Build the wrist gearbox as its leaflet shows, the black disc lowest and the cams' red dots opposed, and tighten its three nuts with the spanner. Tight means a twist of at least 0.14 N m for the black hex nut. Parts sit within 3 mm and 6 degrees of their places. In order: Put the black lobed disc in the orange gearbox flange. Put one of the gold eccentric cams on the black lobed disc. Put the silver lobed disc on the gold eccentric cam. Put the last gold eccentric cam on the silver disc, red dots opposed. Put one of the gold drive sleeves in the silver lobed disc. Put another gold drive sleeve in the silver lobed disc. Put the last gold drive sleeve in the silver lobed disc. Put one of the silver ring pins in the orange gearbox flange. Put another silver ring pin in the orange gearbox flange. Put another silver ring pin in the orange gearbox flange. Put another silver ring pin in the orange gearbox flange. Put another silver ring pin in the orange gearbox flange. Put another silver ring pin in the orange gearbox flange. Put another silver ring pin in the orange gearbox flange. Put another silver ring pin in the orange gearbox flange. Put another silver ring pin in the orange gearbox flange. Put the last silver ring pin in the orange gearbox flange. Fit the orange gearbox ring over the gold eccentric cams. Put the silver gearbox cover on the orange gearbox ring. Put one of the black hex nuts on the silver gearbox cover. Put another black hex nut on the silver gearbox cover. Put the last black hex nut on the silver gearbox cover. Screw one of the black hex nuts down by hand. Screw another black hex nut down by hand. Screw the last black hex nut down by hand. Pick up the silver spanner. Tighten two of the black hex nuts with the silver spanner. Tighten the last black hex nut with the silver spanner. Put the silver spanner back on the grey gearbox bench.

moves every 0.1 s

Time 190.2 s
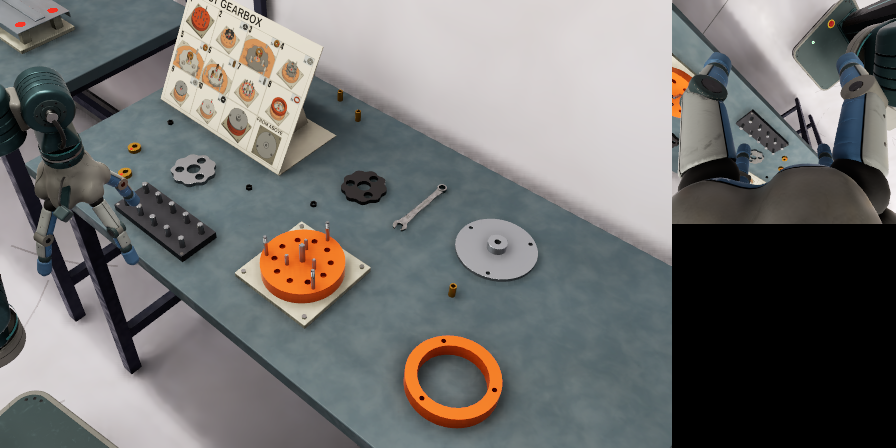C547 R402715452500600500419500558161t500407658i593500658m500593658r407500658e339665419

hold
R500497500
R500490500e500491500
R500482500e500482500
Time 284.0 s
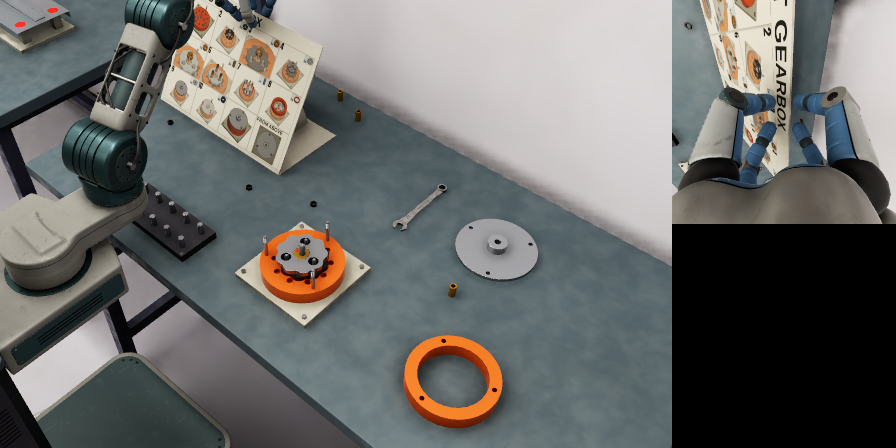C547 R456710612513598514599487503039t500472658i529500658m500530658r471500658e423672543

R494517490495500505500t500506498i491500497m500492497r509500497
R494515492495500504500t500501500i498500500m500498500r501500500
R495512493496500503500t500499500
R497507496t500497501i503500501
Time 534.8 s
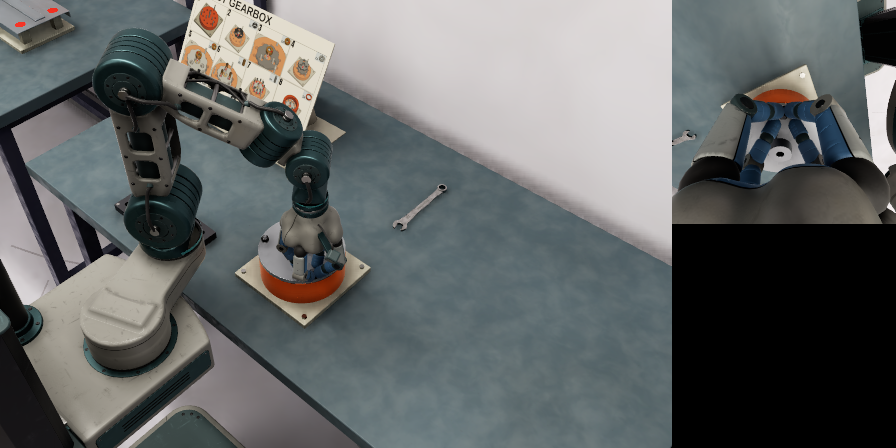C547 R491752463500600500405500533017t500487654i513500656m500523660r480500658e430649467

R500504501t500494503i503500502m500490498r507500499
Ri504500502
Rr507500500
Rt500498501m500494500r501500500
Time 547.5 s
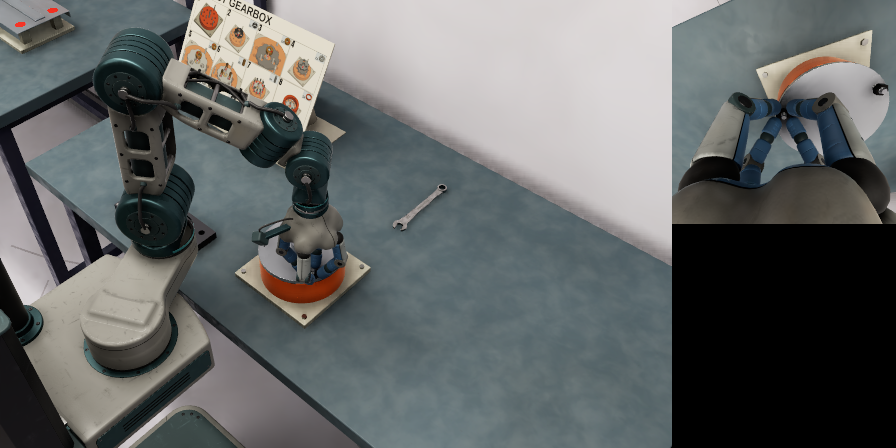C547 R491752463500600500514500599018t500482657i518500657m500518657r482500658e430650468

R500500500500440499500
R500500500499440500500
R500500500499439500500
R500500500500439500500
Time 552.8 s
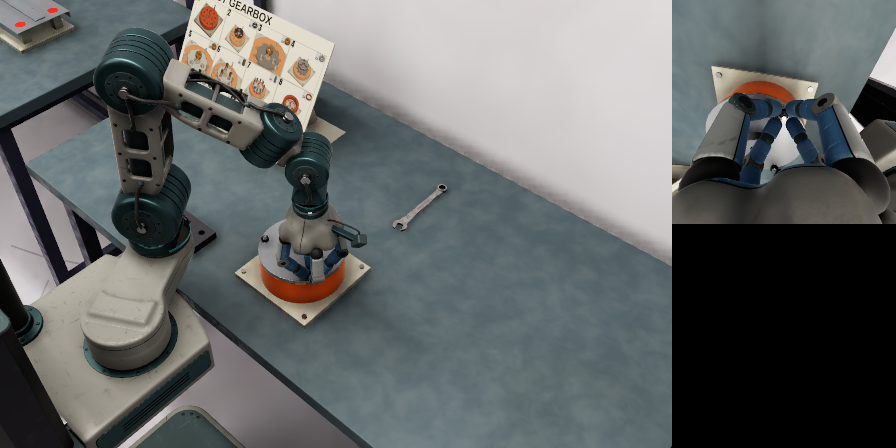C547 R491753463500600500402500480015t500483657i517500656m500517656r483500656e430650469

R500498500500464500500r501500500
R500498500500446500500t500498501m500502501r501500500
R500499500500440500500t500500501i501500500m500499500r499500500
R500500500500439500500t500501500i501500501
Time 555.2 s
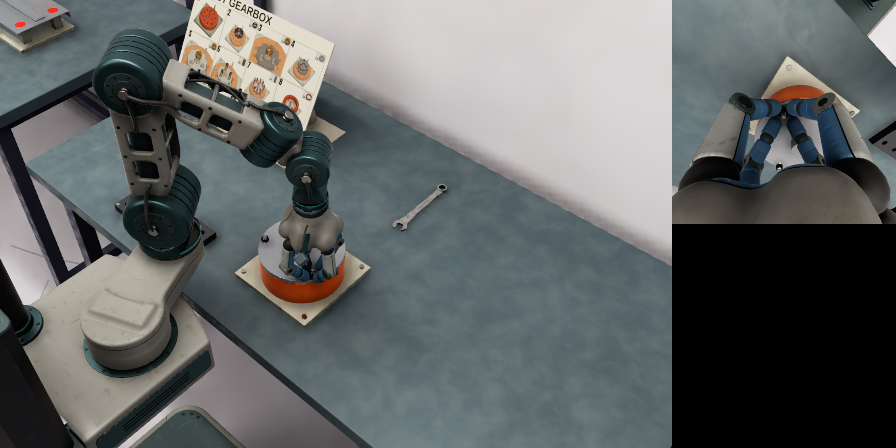C547 R491752463500600500440500580018t500482658i518500657m500519657r482500657e430650468

R500500500500440500500
R500501499500452500500
R500503499500476500500
R500503500t500505500i495500500m500496500r504500500
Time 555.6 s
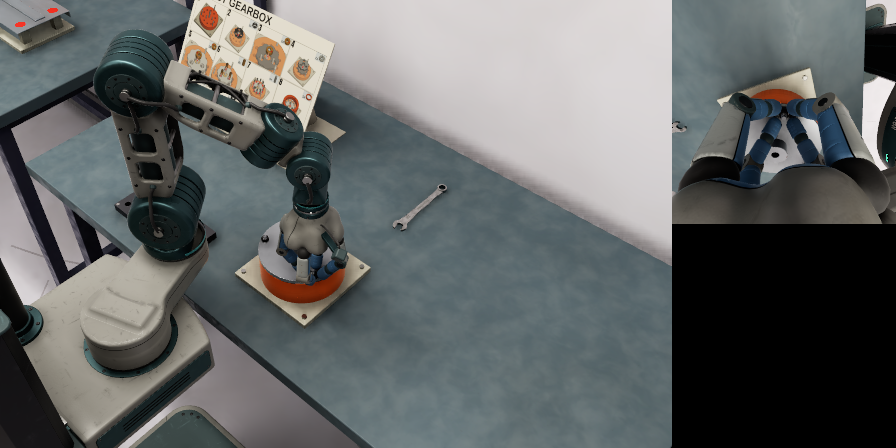C547 R491752463500600500404500527017t500482657i518500657m500518657r482500657e430650467

R499502501500500500500
Rt500505500m500496500
Rt500505500i495500500m500496500r504500500
Rt500499500i500500499m500496500r504500500
Rt500501499i497500498m500499499r501500499
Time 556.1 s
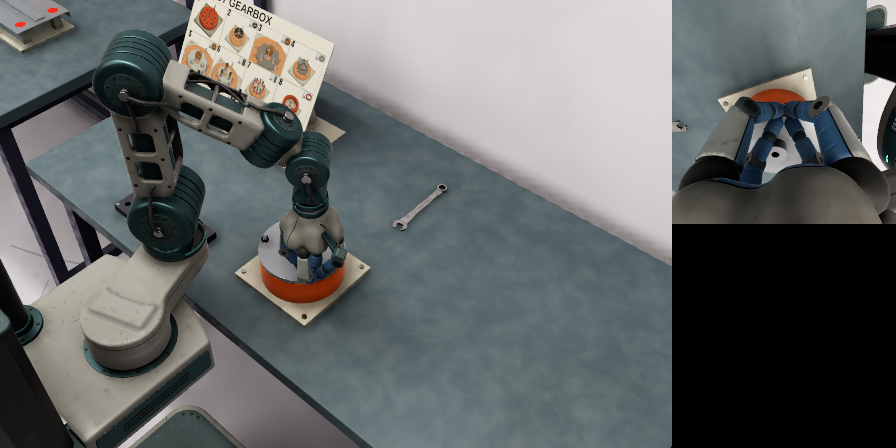C547 R491752463500600500404500527009t500487658i515500658m500514658r486500658e430650467

Rt500504498i493500496m500494497r505500497
Rt500506497i491500496m500494496r506500496
R499502500500514500500
R499502500500537500500i493500497
R499502500500555500500
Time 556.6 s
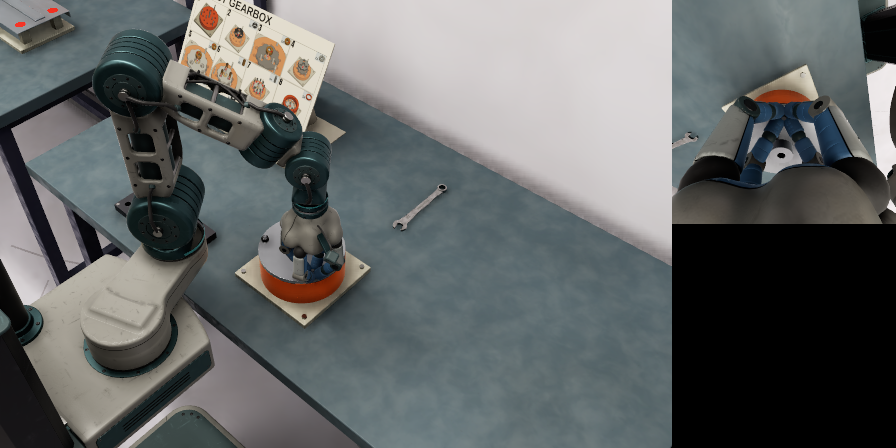C547 R491752463501600500413501549006t500488657i513500657m500513656r487500656e430650467

R500502500500561501500
R500502501500562501500
R500502501500563500500
R500502501500563500500
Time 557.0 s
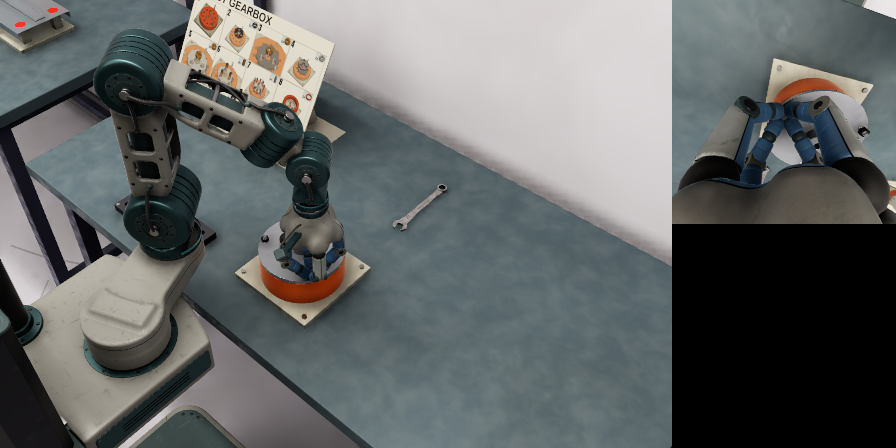C547 R491752463500600500483500599005t500488656i513500657m500512656r488500656e430650468

R500502500501562500500
R500502500501562500500
R500502500500562500500
R500502500500562500500
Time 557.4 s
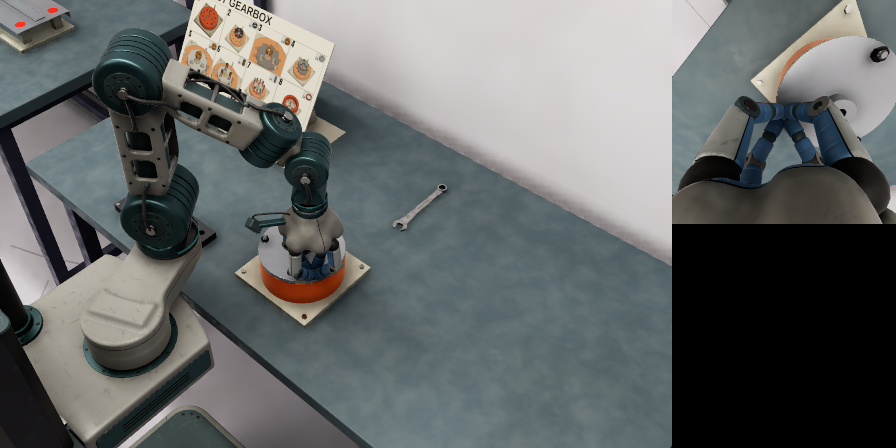C547 R491752463500600500566500575005t500489656i512500656m500512656r488500656e430650468

R500502500500562500500
R500502500500562500500
R501502500500563500500
R500502500501563500500
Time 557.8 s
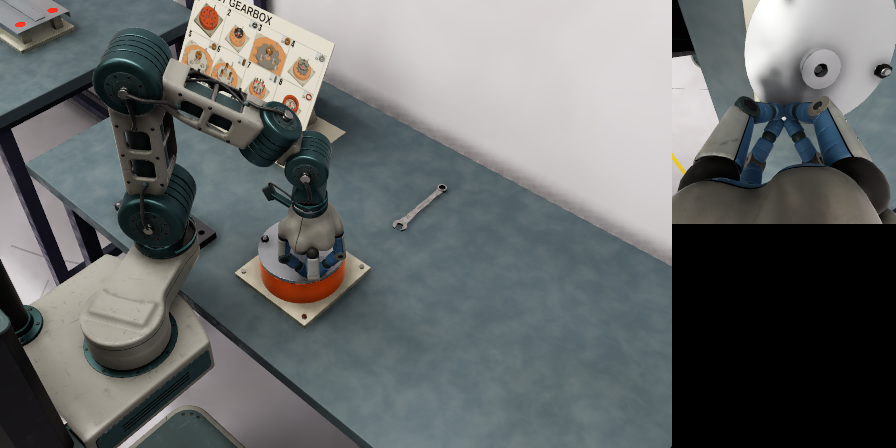C547 R491752463500600499600500496005t500489656i511500656m500512656r488500656e430650468

R500502499501562500500
R500502499500562500500
R500502499500562500500
R500502499500563500500
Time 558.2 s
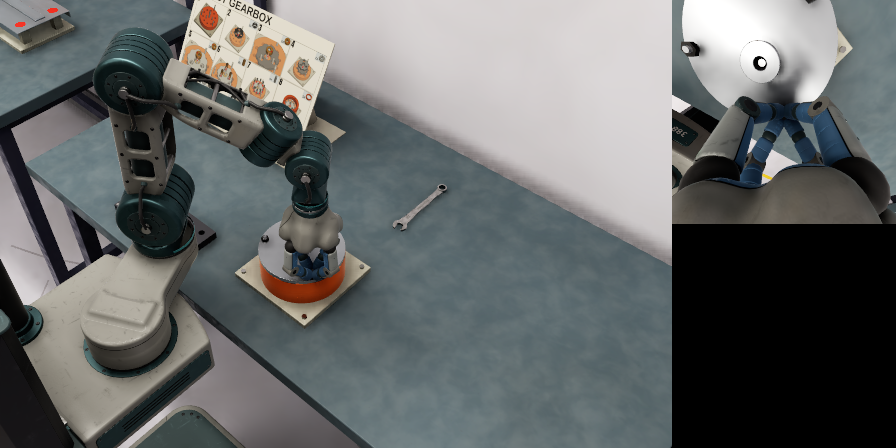C547 R491752463500600500560500420004t500489656i511500656m500512656r488500656e430650468

R500502499500563500500
R500502499500562500500
R499502499500562500500
R499502499500563500500
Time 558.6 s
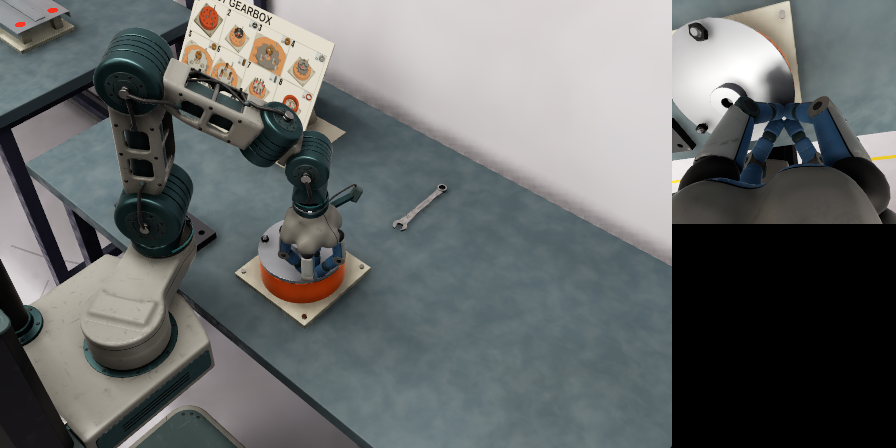C547 R492752463500600500475500403004t500489656i511500656m500512656r488500656e430650469

R499502499500563500500
R499502500500562500500
R499502500500562500500
R499502500501549500500t500501499i498500499m500498499r502500499
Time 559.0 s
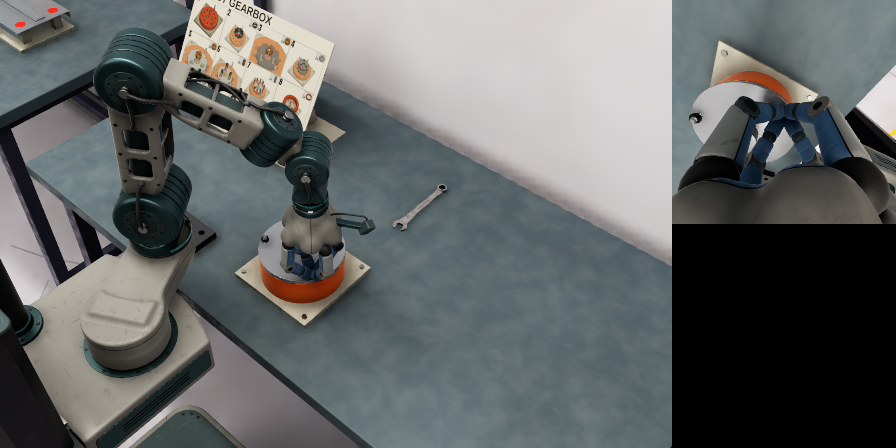C547 R492752463501600500409500459004t500489656i511500656m500512656r488500656e430650469

R499502500501526501500t500499500i501500500m500499500r499500500
R499502500500508501500t500498500i502500500m500502500r498500500
Rt500497500i503500500m500504500r497500500
Ri503500500r497500500
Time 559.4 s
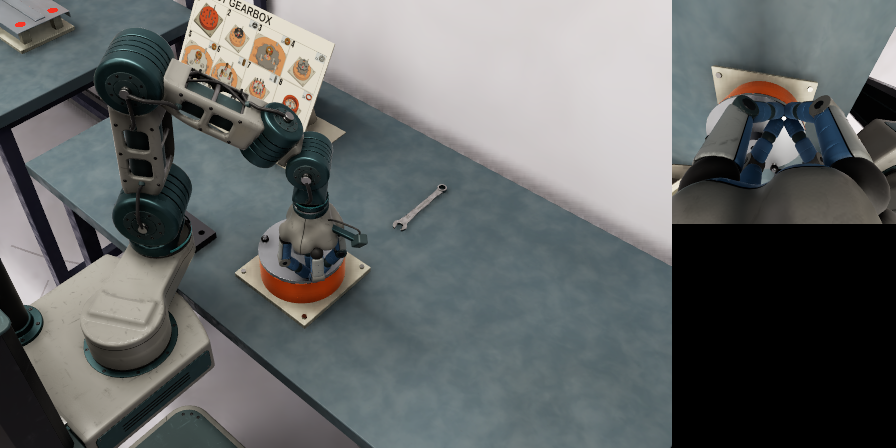C547 R491752463500600500402500480008t500487656i513500656m500514656r486500656e430650469

Rr498500500
Rt500499500m500499500r501500500
Rm500499500r501500500
hold
R500501500
hold
R500500500500496500500t500499501
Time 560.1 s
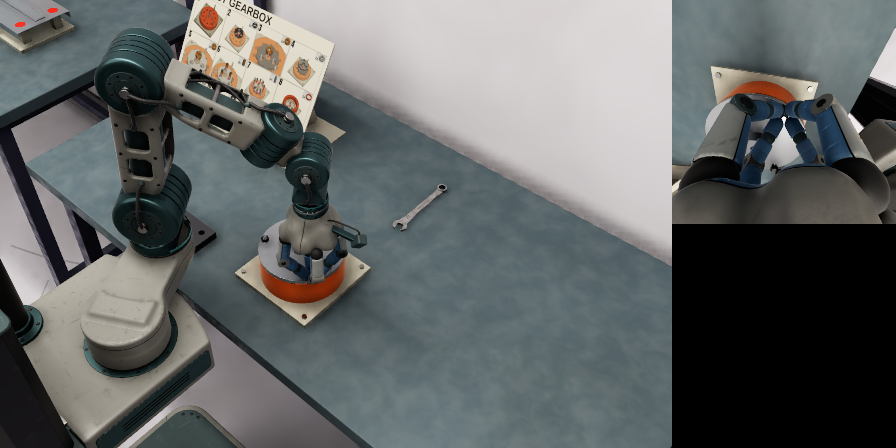C547 R491753463500600500402500480011t500485656i515500656m500515656r485500656e430650469

R500499500500476500500
R500497500500453500500
R500498500500441500500
R500499500500439500500t500499500i502500500m500501501r498500501
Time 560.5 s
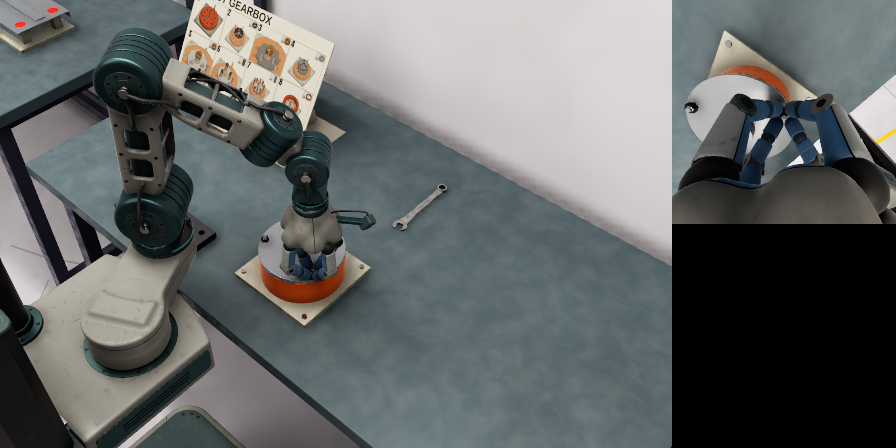C547 R491752463500600500428500431012t500484657i515500656m500515656r485500656e430650468

R500500500500439500500t500498500m500502501r497500501
R500500500500439500500i503500501m500503501
R500500500500439500500t500498501r498500501
R500500499500439500500m500502501e500501502
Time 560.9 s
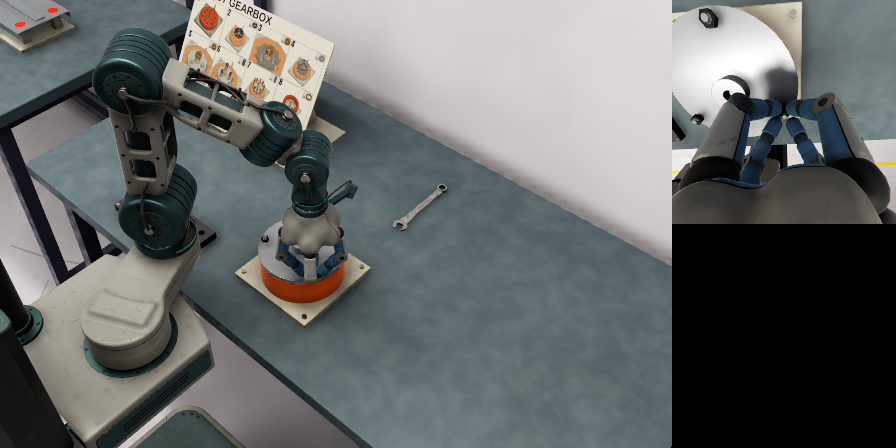C547 R491752463500600500509500400016t500482657i518500657m500517657r483500657e429650468

R500500500500439500500r499500501
R499500500500440500500
R501500500500440500500
R501500500500439500500
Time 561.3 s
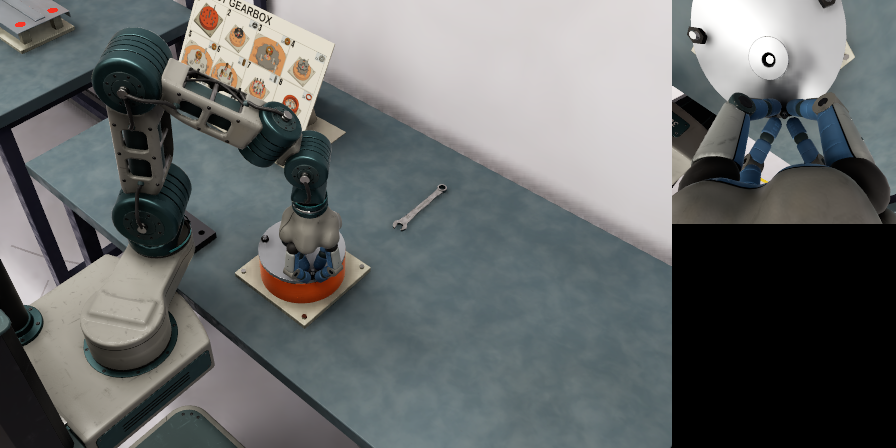C547 R491752463500600500576500435018t500481658i518500657m500519658r482500658e429650469

R500500500500439500500
R500500500500439500500
R501500500500439500500
R500500500499439500500
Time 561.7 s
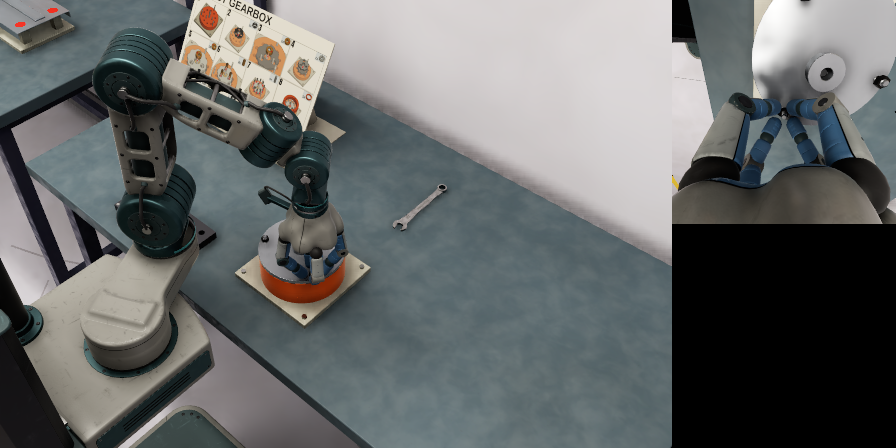C547 R491752463500600501595499530019t500481658i518500657m500519658r482500658e429650468

R499500500499439500500
R500500500500439500500
R500500500500439500500
R500500500500440500500e501501502
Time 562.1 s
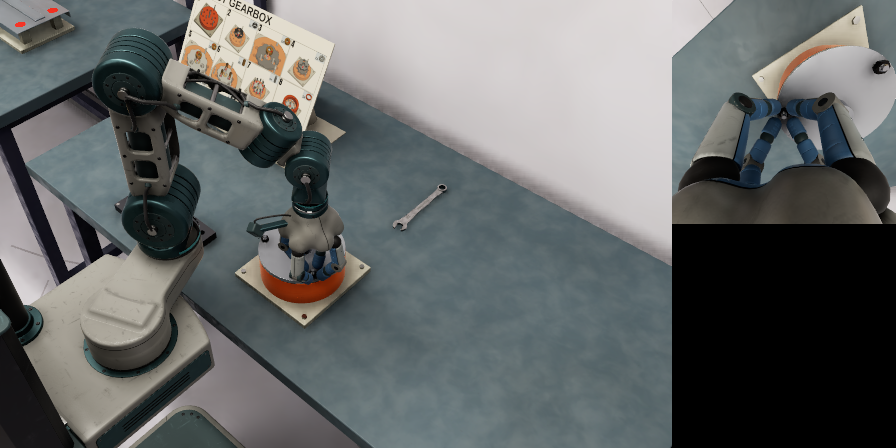C547 R491752463500600500536500593019t500481658i518500657m500519658r482500658e429650468

R500500500500440500500
R499500500499439500500
R501500500499439500500
R501500500500439500500
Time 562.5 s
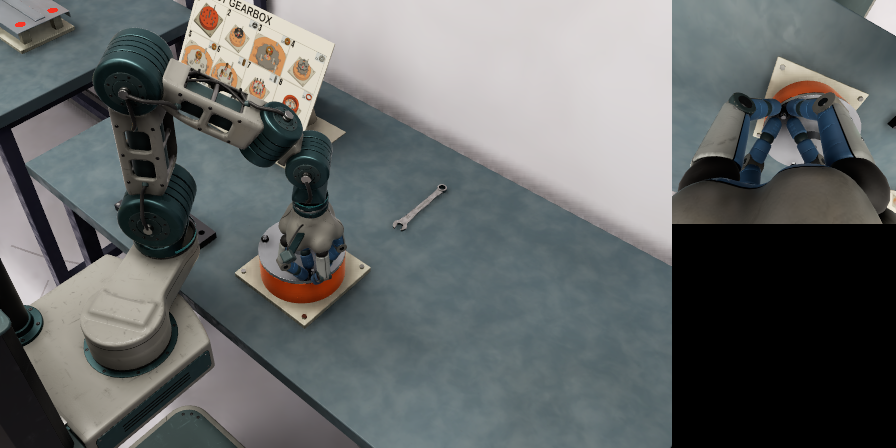C547 R491752463500600500450500587019t500481658i518500657m500519658r482500658e430650468

R500500500500439500500
R500500500500443500500
R500501500500464500500
R499503500t500505500i496500500m500495500r505500500
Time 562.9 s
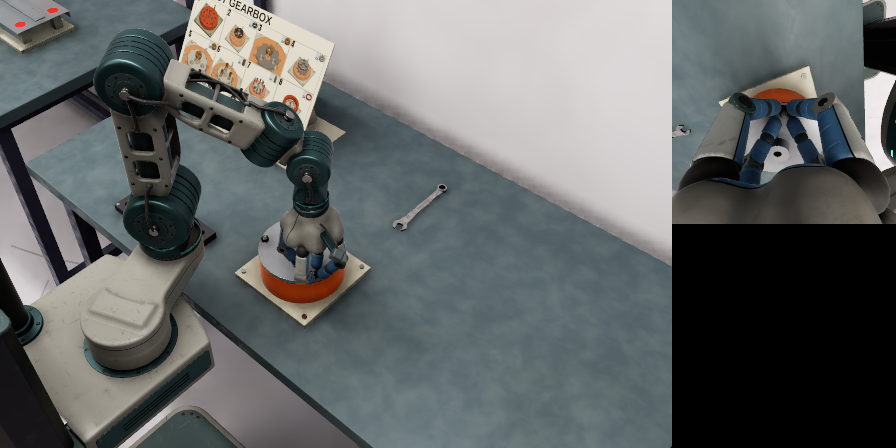C547 R491752463500600500404500529019t500481658i518500657m500519658r482500658e430650468

R499503499500498500500
Rt500505500i495500500m500495500r505500500
Rt500505500i495500500m500495500r505500500
R500503500500501500500t500501500i495500500m500495500r501500500
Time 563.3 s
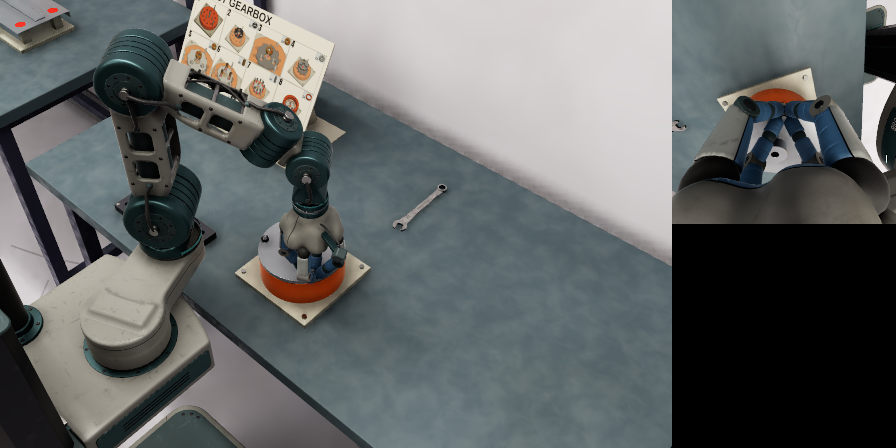C547 R491752463500600500404500527008t500487658i514500658m500514658r486500658e430650468

Rt500502499i498500499m500498499r503500499
Rt500504497i494500496m500494496r507500496
R500503500t500506496i493500495m500493495r509500495
R500503500500505500500t500505497
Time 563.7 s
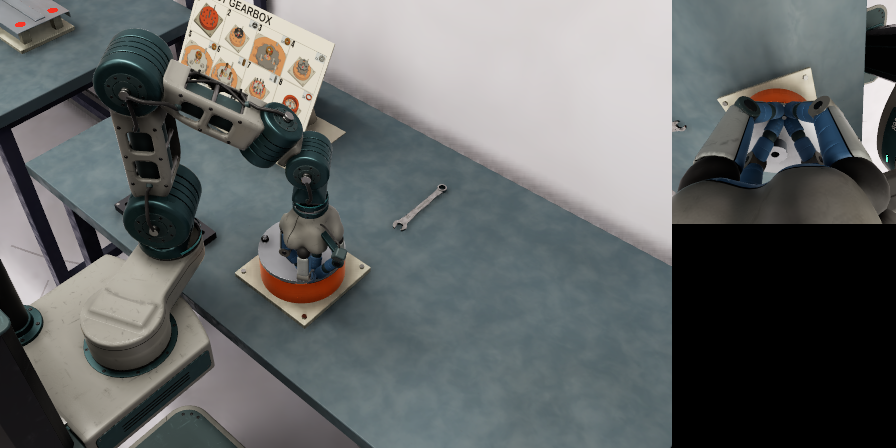C547 R491752463500600500404500527006t500488657i513500657m500513657r487500657e430650468

R500502500500525500500
R499502500500548500500
R499502500500559500500i495500498r505500498
R500503500500562501500
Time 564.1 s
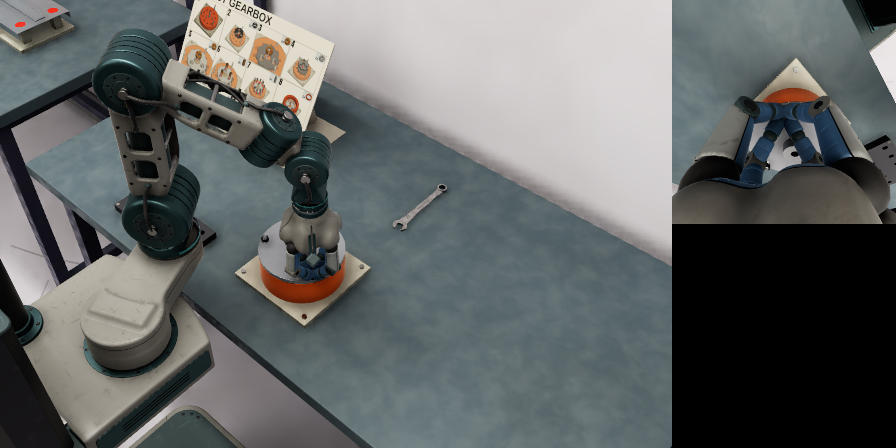C547 R491752463501600500433501574004t500489656i512500656m500511656r489500656e429650468

R500503500500563501500
R500503500500563500500
R499503500500562500500
R499503500501562500500
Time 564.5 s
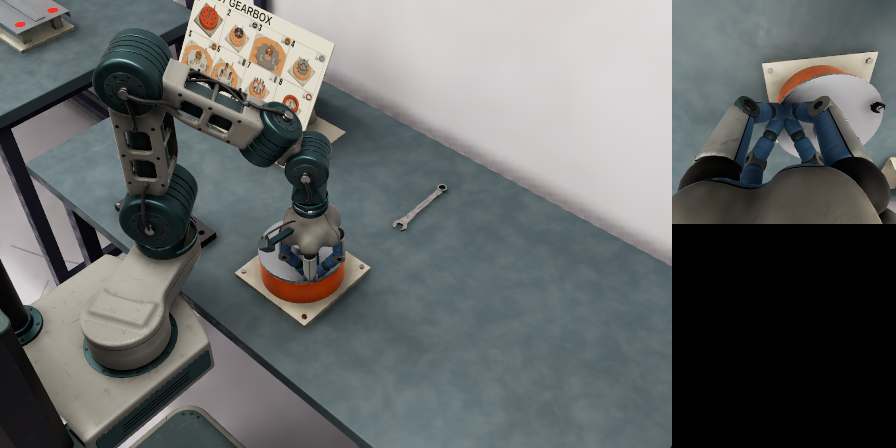C547 R491752463501600500505500600004t500489656i512500656m500511656r489500656e430650468

R500503500501562501500
R500503500500562501500
R500503500500562501500
R499503500500559500500t500502499i496500498m500496498r504500498
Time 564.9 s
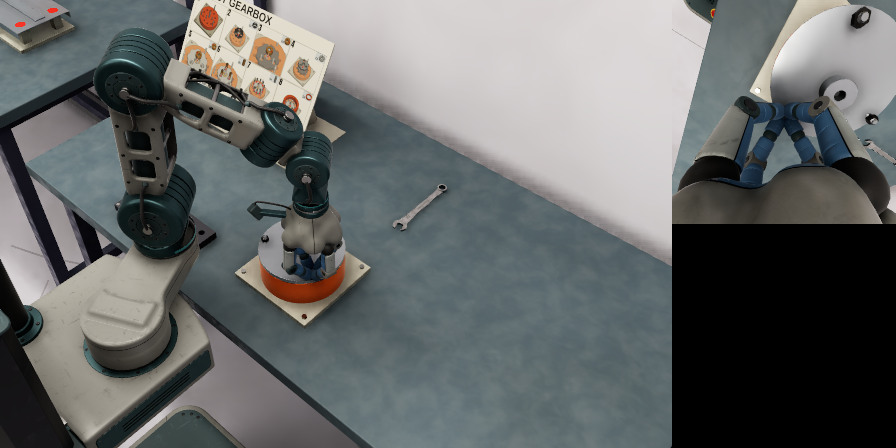C547 R491752463500600500587500550004t500489656i512500656m500511656r489500656e430650468

R499503500500538500500t500501500i499500500m500499500r501500500
R500503500500515500500t500499500i501500500m500501500r499500500
Rt500497500i503500500m500503500r497500500
Rt500496500i504500500m500504500r496500500
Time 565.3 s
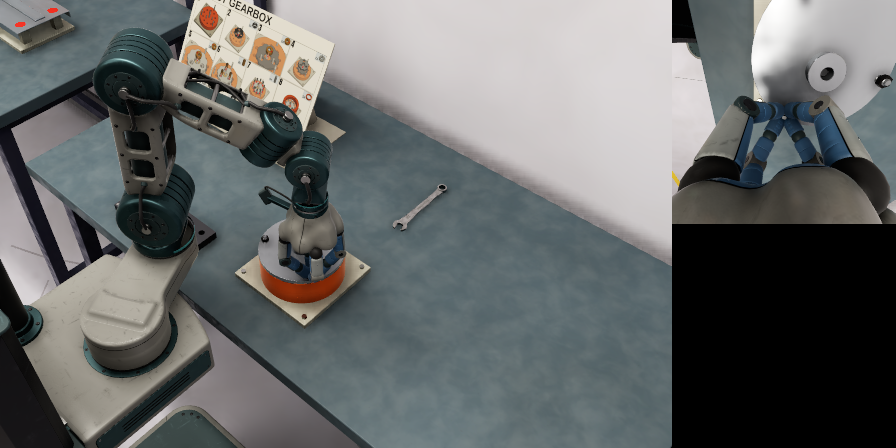C547 R491752463500600500598500518006t500488656i513500657m500512656r488500657e430650468

Rm500503500
Rt500498500m500502500
Rt500498500
Ri503500500
hold
Ri503500501m500502501
Rt500499501
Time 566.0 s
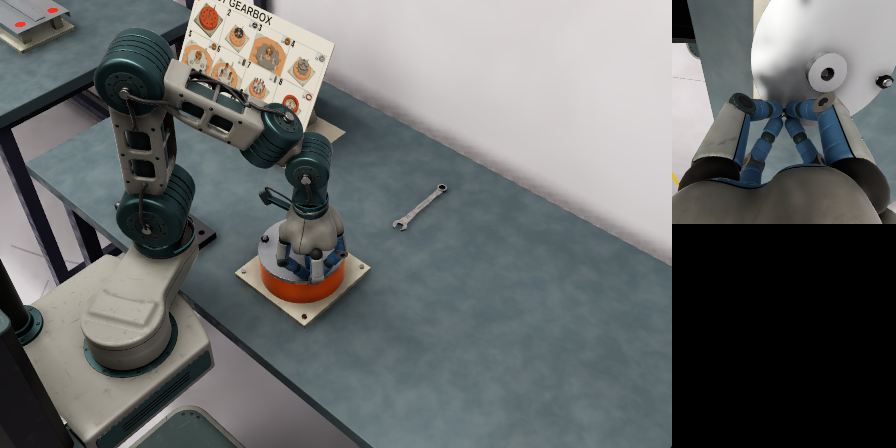C547 R491753463500600500598500518012t500484656i517500656m500515656r484500657e430650468

hold
hold
R500491500
R499481501500499500500t500497501i502500501m500503500r499500500
R497475502500494500500m500502500r497500500
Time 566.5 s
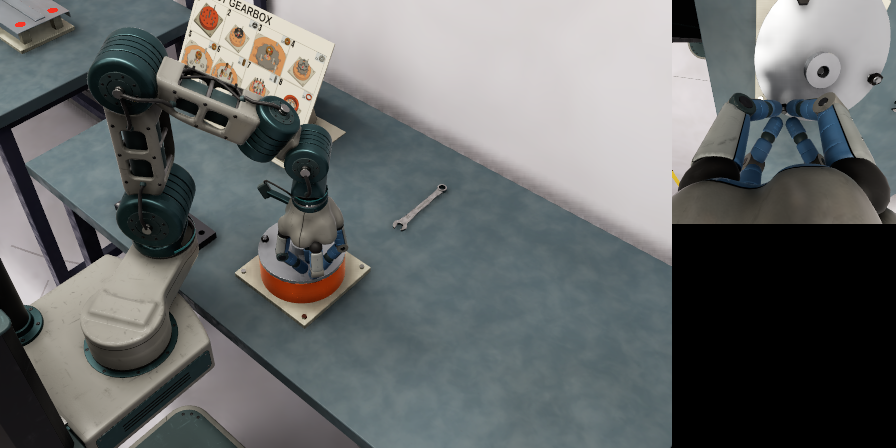C547 R491747463500600500598500520016t500483657i518500657m500517656r484500657e428650469

R495476504500487500500
R493485508500475500500m500501501
R489495511500465501500t500499500m500501501r498500500
R486501513500458501500i501500501
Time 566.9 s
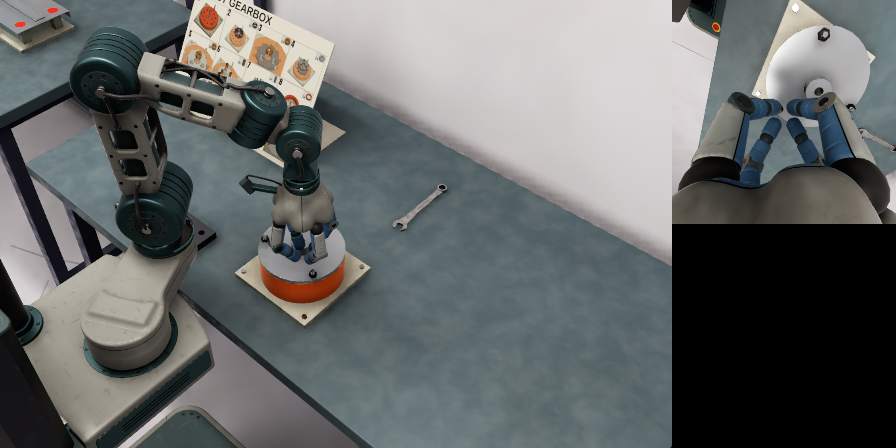C547 R487742467500600500582500557019t500481657i518500657m500519657r481500657e421650469

R486502514500454500500
R485502514500452500500e486499503
R485501514500452500500
R484502514500452500500
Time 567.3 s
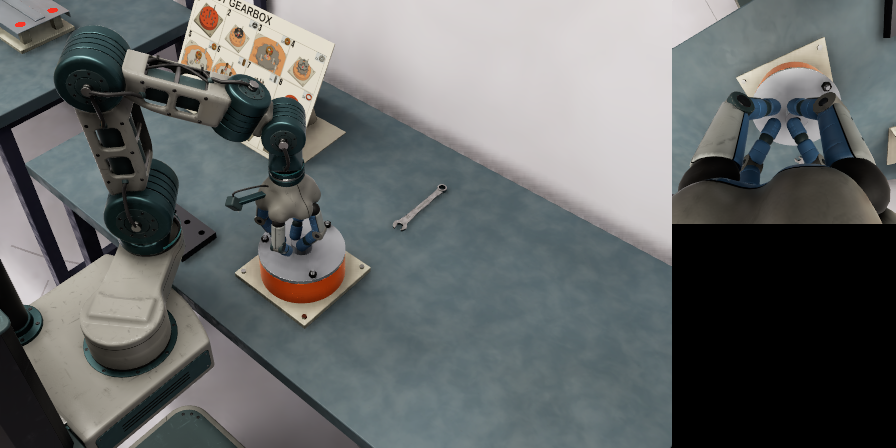C547 R481743473500600500526500597020t500481657i519500658m500519657r481500657e415650470

R485502514500452500500
R485502514500452500500
R484502515500453500500
R485502515500453500500
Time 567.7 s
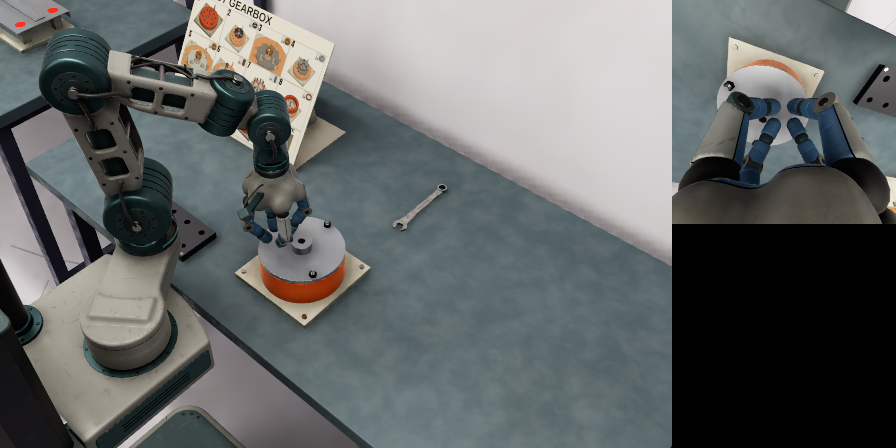C547 R474744479500600500457500590020t500481657i519500658m500519657r481500657e409650469

R486503514500453500500
R486503513500456500500
R487503511500461500500e493499500
R491502508500471500500e495499501
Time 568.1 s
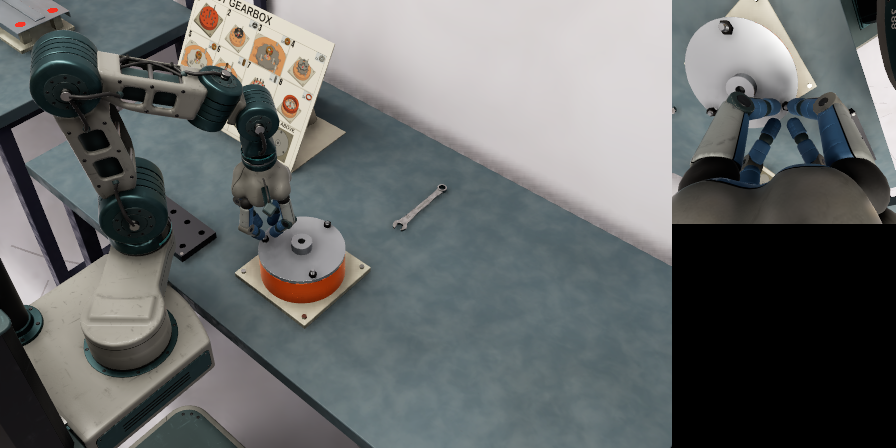C547 R469745484500600500413500549020t500481657i519500658m500519657r481500657e405650468

R494502506500481500500
R498501503500490500500
hold
hold
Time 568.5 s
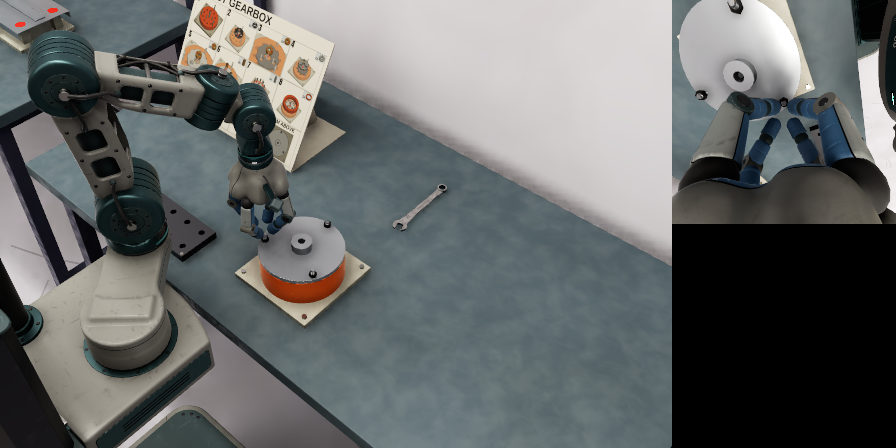C547 R468745485500600500407500537020t500481657i519500658m500519657r481500657e404650468

R500502499500494500500i498500499m500499500
R501505498500486500500t500503499i494500497m500495498r504500498
R501507498500480500500t500499500i499500499m500499500r499500500
R501507498500478500500t500502499i496500498m500496498r503500499
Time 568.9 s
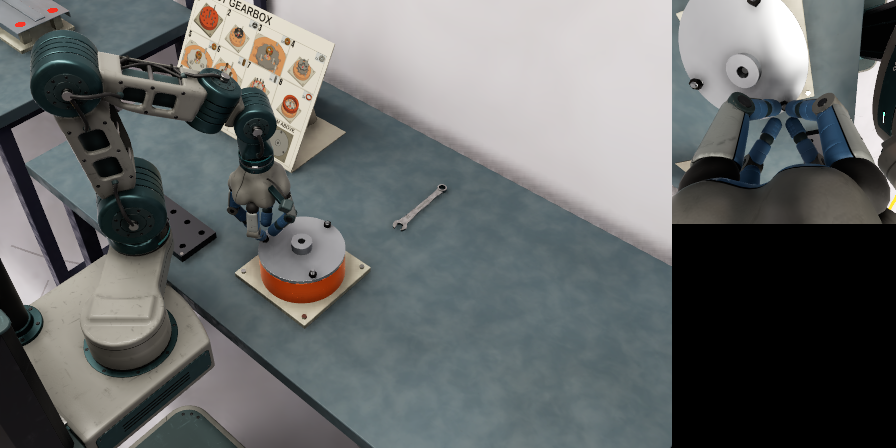C547 R468747485500600500402500521016t500482657i516500656m500517657r482500656e405650468

R501507497500479500500t500504498i493500497m500493496r507500497e504498504
R501508497500482500500t500507497i490500495m500490495r510500495e504498505
R500510499500489500500e505499504
R501511500t500499502i502500503m500502503r498500503
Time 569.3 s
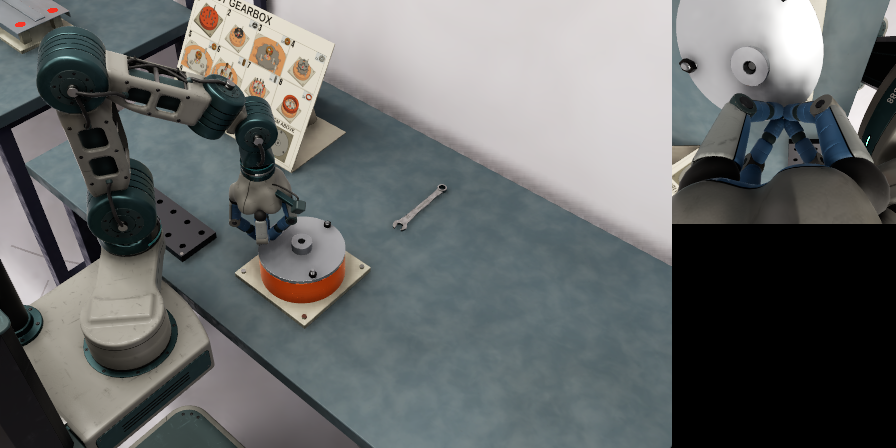C547 R468751484500600500400500495005t500487654i510500653m500511654r488500653e408650469

R500508500500499500500t500499503
Rt500495502i507500503m500506503r494500503
Rt500500499i500500499m500499499r501500499
R500502500500504500500t500503497i494500496m500494496r505500496
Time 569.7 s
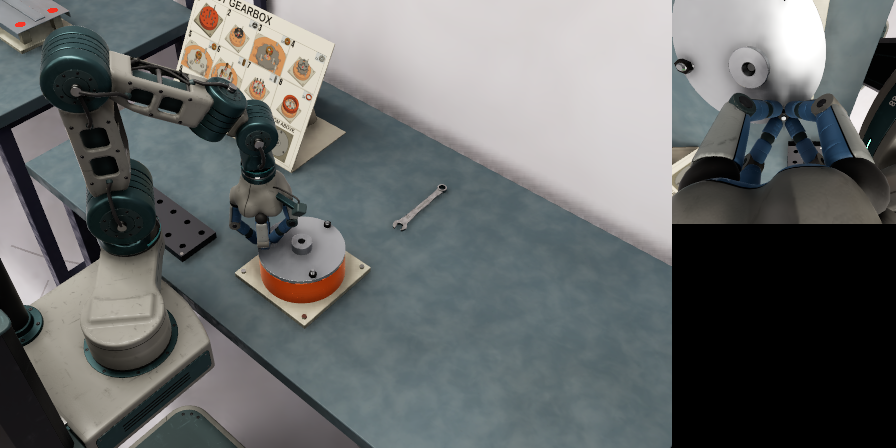C547 R468753484500600500400500495013t500484656i515500656m500515656r484500656e408650470

R500501500500525500500t500504498i491500496m500490495r507500497
R500501500500548500500t500505498i490500495m500490495
R500500500500559500500i491500496
R500500500500561500500t500505498i490500495m500489494r506500497
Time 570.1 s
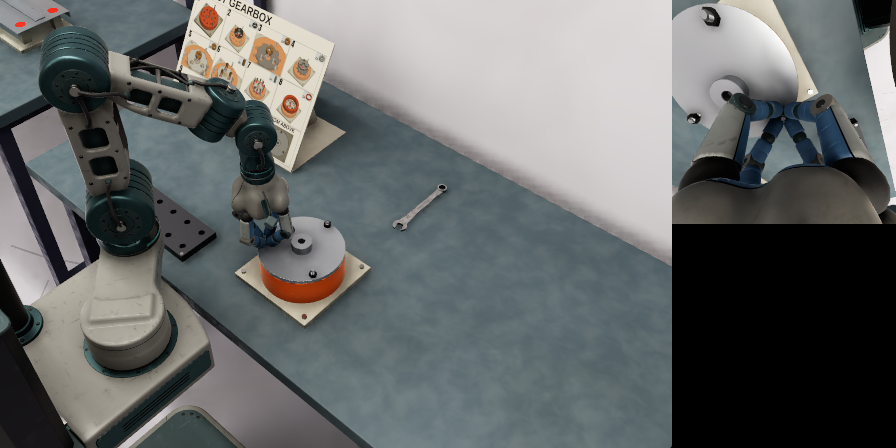C547 R468753484500600500419500559011t500485656i513500655m500514656r485500656e408650470

R501500500500561500500
R501500500500561500500
R501500500500561500500
R501500500500561501500
